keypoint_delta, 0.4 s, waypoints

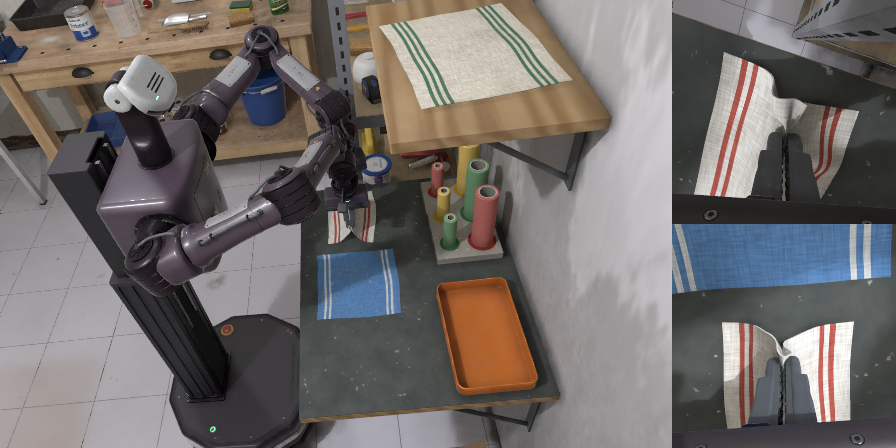R -85 1056 1001, 0 100 0, -100 0 -3, 2. L -87 1058 1143, 0 100 0, 96 0 26, 3. Base. Camera 1114, -9 72 68, 99 12 0

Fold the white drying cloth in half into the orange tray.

R498467497496500499505500499 L500465498496499499504499501
